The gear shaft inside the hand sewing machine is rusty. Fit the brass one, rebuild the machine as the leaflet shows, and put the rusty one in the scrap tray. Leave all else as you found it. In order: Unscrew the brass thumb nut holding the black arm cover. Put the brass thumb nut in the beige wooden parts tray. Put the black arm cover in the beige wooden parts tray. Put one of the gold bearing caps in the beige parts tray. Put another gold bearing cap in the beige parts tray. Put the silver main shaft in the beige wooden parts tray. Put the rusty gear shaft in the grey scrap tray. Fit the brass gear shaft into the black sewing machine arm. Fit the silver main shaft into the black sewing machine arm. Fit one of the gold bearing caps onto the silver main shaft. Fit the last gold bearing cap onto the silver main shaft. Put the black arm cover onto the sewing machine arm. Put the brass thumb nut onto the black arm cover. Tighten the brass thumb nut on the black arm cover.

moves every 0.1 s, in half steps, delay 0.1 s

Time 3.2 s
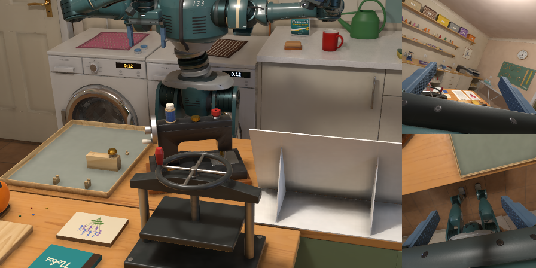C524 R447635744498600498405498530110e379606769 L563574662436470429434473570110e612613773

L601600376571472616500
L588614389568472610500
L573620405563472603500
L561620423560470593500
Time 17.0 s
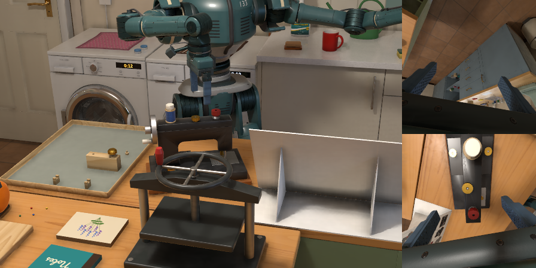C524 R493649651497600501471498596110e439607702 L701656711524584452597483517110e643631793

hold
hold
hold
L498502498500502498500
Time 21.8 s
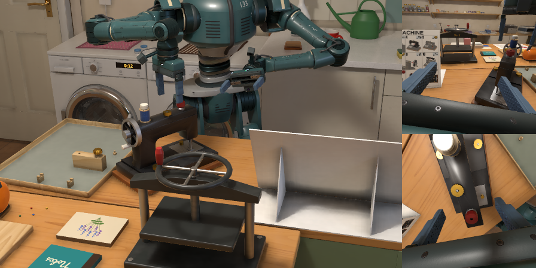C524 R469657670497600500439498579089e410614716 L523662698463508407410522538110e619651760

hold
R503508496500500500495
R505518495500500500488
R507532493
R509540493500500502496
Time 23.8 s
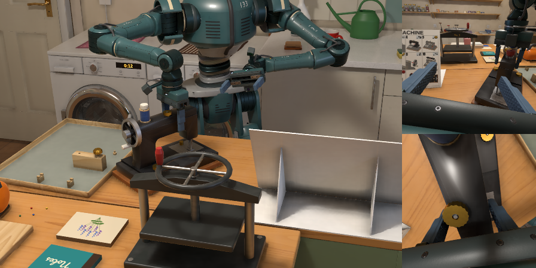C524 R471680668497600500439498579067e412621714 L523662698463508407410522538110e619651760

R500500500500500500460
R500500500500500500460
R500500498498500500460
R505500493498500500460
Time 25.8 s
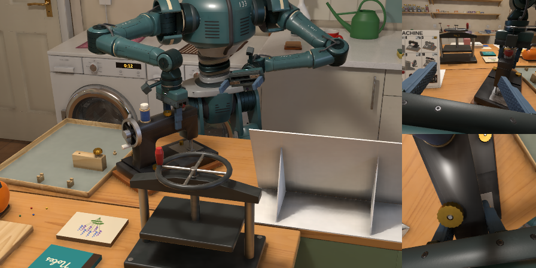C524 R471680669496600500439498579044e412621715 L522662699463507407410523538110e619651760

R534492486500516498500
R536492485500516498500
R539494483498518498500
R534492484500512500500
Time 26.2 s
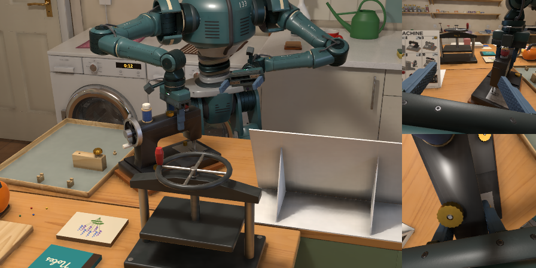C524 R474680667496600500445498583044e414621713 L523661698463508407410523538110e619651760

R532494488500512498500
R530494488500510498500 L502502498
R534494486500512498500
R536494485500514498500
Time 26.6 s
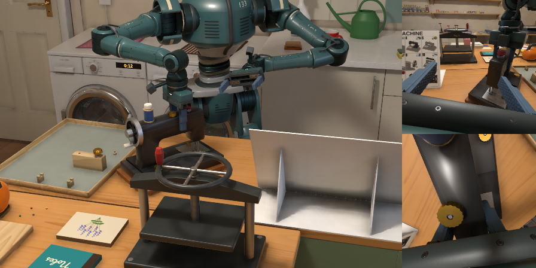C524 R475680667496600500447498585044e416621711 L522661699463507407410523538110e619651760

R539494483500516498500
hold
hold
hold
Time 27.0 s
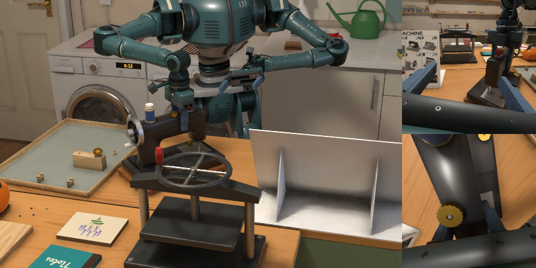C524 R476680666496600501450497587044e418621710 L522661699463507407410523538110e619651760

R530496488498510498500
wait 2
R532494486
R534492484498512498500
R538492485498514498500
R534492486498512498500
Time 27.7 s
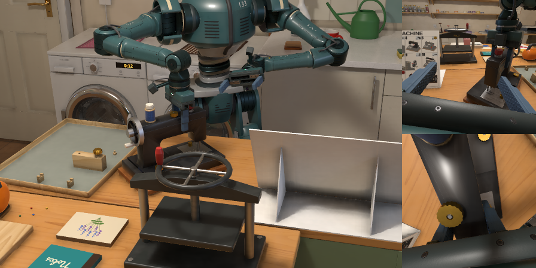C524 R477680665496600501451497587044e418621710 L522661699463507407410523538110e619651760

R525492491500506498500
R530490490500508498500
R534490488500510498500
R538490485500514498500
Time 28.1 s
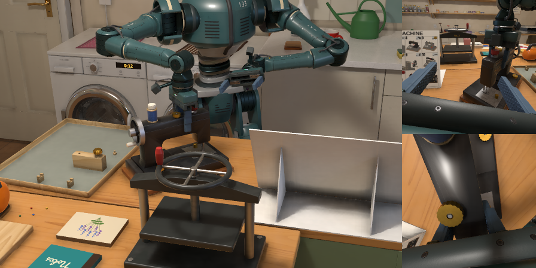C524 R479680664496600500455498589044e420621709 L522661699463507407410523538110e619651760

R541490483500516498500
R541490483500516498500
R536490489500510498500
R534490488500510498500
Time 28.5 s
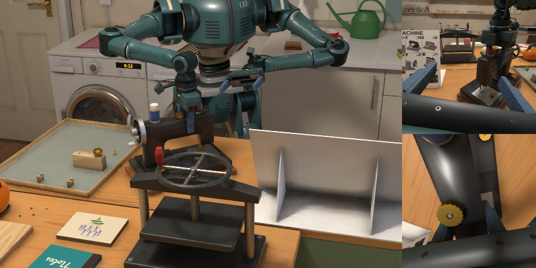C524 R482680662496600501462498592044e423621707 L523662698463508407410523538110e619651760

R538490487500512498500
R541490483500514498500
R545490482500516498500
R545490482498516498500
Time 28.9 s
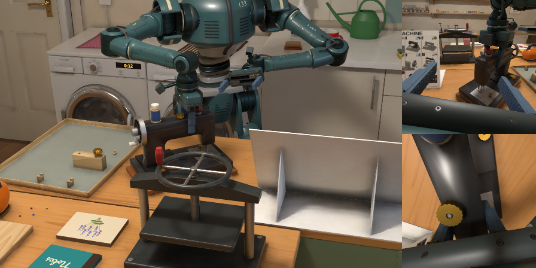C524 R483680662496600501464497593044e425621706 L522661699463507407410523538110e619651760

R547492482496516497500
R536490487500512498500
R528490488500508498500
R532490484500510498500
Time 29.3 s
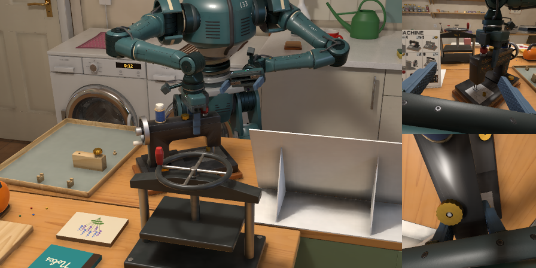C524 R487680659496600501471498596044e428621705 L523662698463508407410523538110e619651760

R537490481500514498500
R539490479500516498500
R541490477498518498500
R534490486500512498500
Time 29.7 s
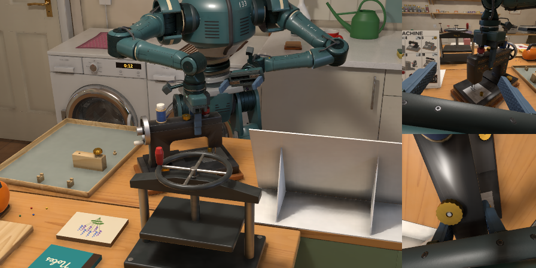C524 R489680658496600501476498597044e431621703 L522662699463508407410523538110e619651760

R530490490501508496500
R532490486501510496500
R537490483501512496500
R539490479501516496500
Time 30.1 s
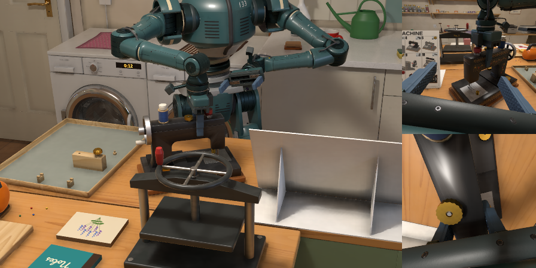C524 R490680656496600501480498598044e433621703 L522661699463507407410523538110e619651760

R539490477498516498500
R535490480500514498500
R533490482501512496500
R535490480501512496500
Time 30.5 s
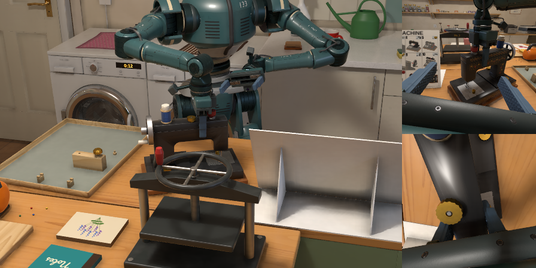C524 R493680654496600502486498599044e436621701 L522662698463508407410523538110e619651760

R535490478501514496500
R535492480
hold
hold
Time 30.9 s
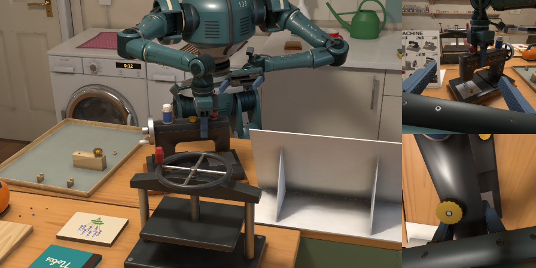C524 R495680653496600502490498599044e439622701 L522662699463507407410523538110e619651760

hold
R519494492
R515496492501502496500
R511500493
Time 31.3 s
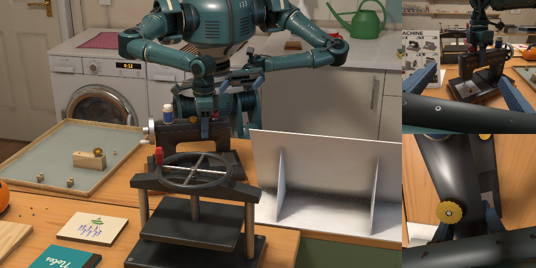C524 R495680652496600502491498600044e439622701 L523662698463507407410523538110e619651760

R507502493501500496500
R505502493
hold
hold
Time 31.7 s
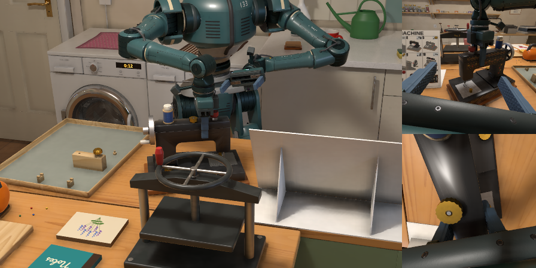C524 R495680652496600502490498600044e439622701 L523662699463507407410523538110e619651760

R505502493501500496522
hold
hold
hold
hold
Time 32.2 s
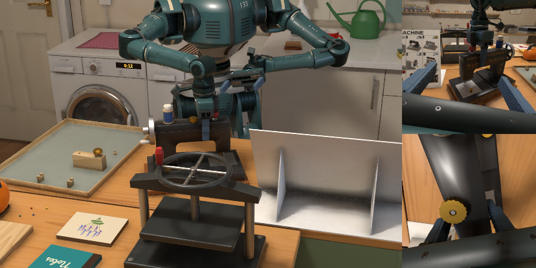C524 R495681651497600502491498600065e439622701 L523662698463508407410523538110e619651760

hold
hold
hold
R500482502
R498460502
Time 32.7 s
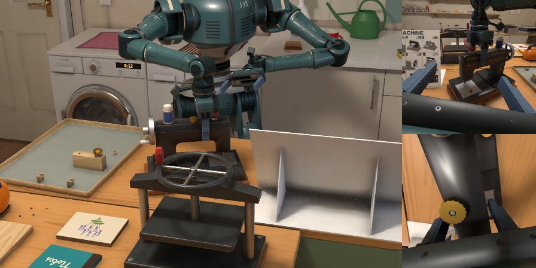C524 R495680651498600502491498600066e439622701 L523662698463507407410523538110e619651760

R500434500e500464500
R502418502500498500500
R497416510500496500500
R485428520500490502500
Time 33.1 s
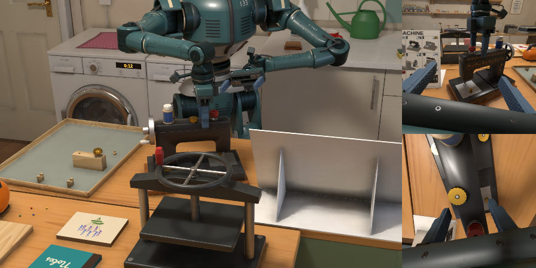C524 R495668652498600502490498599066e438615701 L523662698463507407410523538110e619650760

R469446538500482500500
R453464552500476500500
R444488553500470500500
R443506549502466500500
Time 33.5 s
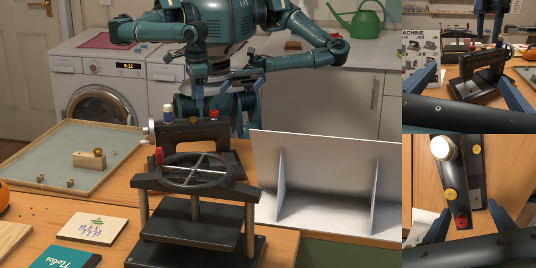C524 R489655659497600501478499598066e429611705 L523662698463507407410523538110e619650760

R443520547502466500500
R442522545502466500500
R440520542502466500500
R438520542500466500500
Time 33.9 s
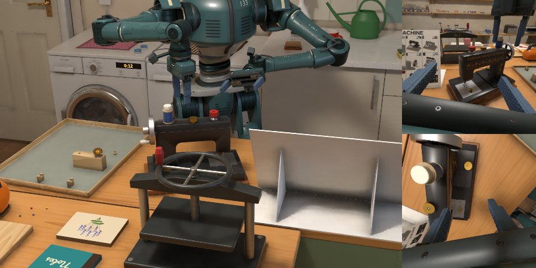C524 R477658669497600500454499589066e415613712 L523662698463507407410523538110e619650760

R438520542500466500500
R436518542502466500500
R440518542502466502500
R446520543500466502500
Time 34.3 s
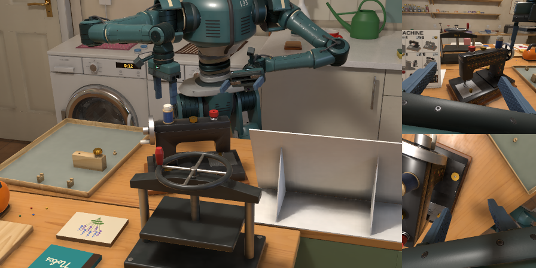C524 R464662678497600499433499574066e403616723 L523662698463507407410523538110e619650760

R446530541500470500500
R440542538502472500500
R439552536502474500500
R441556534500474500500
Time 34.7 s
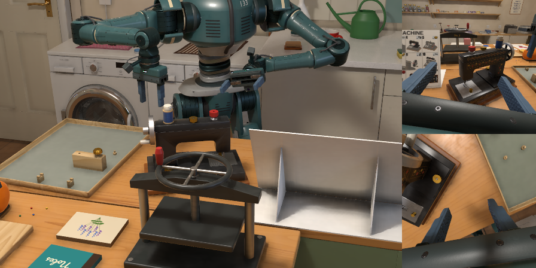C524 R452669687497600499418498557066e393619736 L523662698463507407410523538110e619650760

R441560531500476500500
R442562529500476500500
R446556525500478500500e481508550
R455548522500482500500
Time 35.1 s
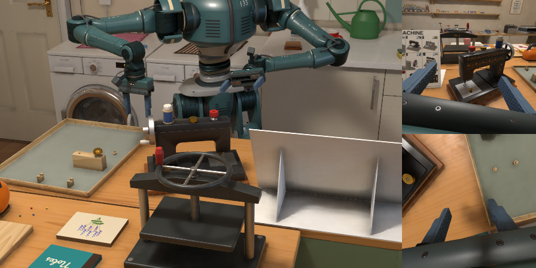C524 R441680693498600498409498543066e387620749 L523662698463507407410523538110e619650760

R466536516500486500500
R474524511500490502500
R487514506
hold
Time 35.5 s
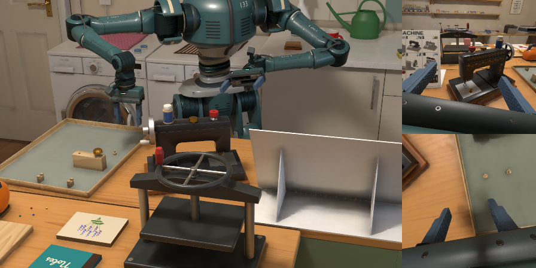C524 R431690698498600498405498530066e385621756 L523662698463507407410523538110e619651760

hold
hold
R503506496500502500496
R503516494500502500487
R505528493500502500500
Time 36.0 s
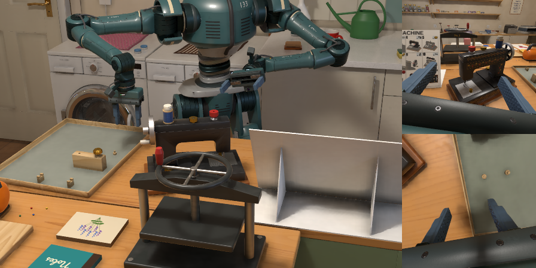C524 R431691698497600498405498530064e385621756 L523662698463507407410523538110e619651760

R507534491500504500489
R508538489500506500500
R508538489500506500491
R506540489500504500500
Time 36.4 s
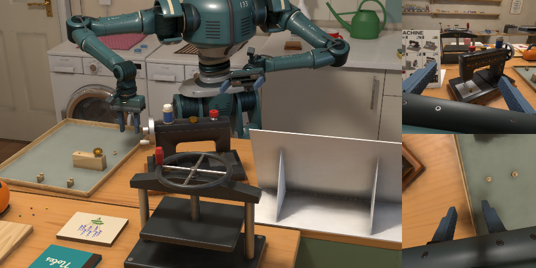C524 R432698696497600498406498533044e386621752 L523662698463508407410523538110e619651760

R506542487500504500495
R505544491500504500500
R504542497
R502536500
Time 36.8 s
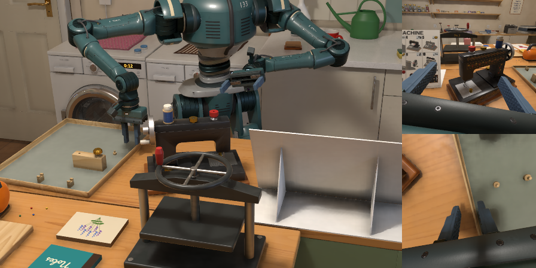C524 R433707694497600499407498536031e388623746 L523662698463508407410523538110e619651760

R500528500500500500497
R500522500
R500516500e503496492
R500510500
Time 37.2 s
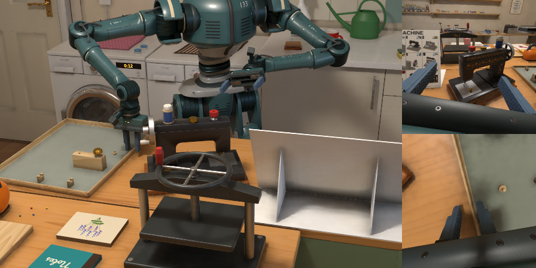C524 R434713694497600499407498536028e389624744 L523662698463508407410523538110e619651760

hold
hold
hold
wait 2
R500500500498500500473
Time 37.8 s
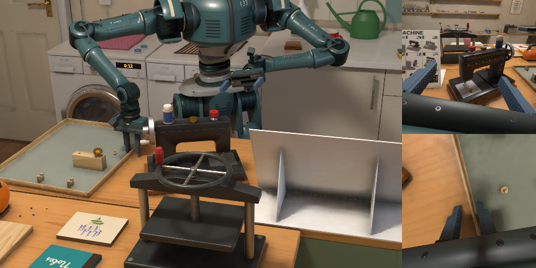C524 R434715694497600499407498536028e390624743 L523662698463508407410523538110e619650760

hold
R498500500
hold
hold
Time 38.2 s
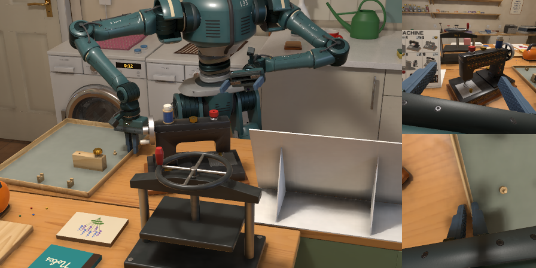C524 R433715694497600498407498536007e389624743 L523662698463507407410523538110e619650760

hold
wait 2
R506500499
R512500498500498500500
R519500496
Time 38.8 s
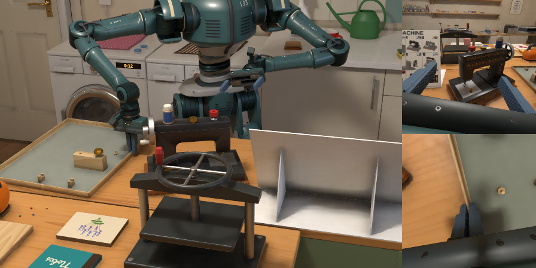C524 R434715693497600498407498536004e390624743 L523662698463507407410523538110e619650760

R521500497500496498500
R523500497500494498500
R525500497
R527500496502494500500
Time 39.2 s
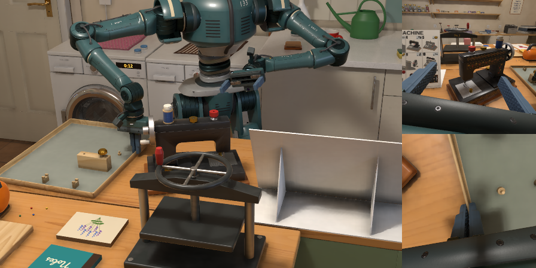C524 R437715693497600498406498534004e391625741 L523662698463507407410523538110e619650760

R525498495502494500500
R523498495500494500500e511498481
R517498496500494498500
R513498496
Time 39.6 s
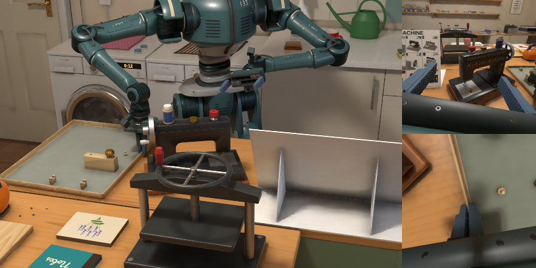C524 R443715692497600498405498532004e393625737 L523662698463507407410523538110e619650760

R508498499
R504498499500496500500
R502498500
hold
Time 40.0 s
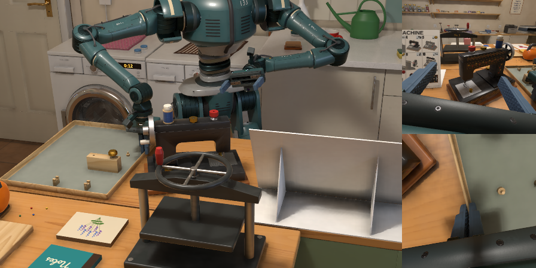C524 R445715691497600498405498531004e394625735 L523662698463508407410523538110e619650761

hold
R500498500
hold
R500496500
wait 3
R498498500502498500518
hold
R500498500
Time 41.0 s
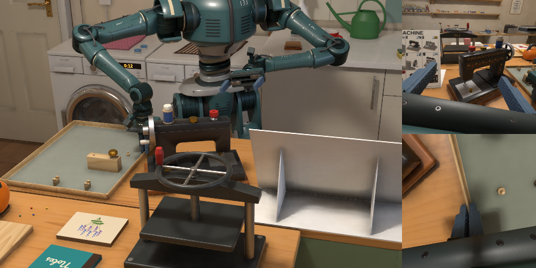C524 R445714691497600498405498530006e394625735 L523662698463507407410523538110e619650761

hold
hold
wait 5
R500502502
hold
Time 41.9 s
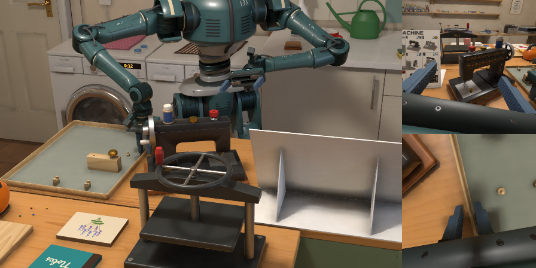C524 R445714691497600499404498530022e394625735 L523662698463507407410523538110e619650761

hold
hold
R500480498500500500505
R502458498500500500513
R504434499498504500500
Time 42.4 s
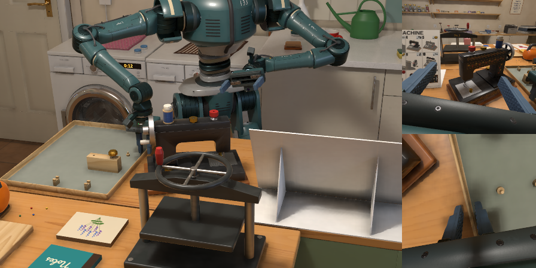C524 R444713691497600499404498530026e393625736 L523662698463508407410523538110e619650761

R506418497500508500504
R513412492500518500500
R524416489500524500504
R526418487500528500500
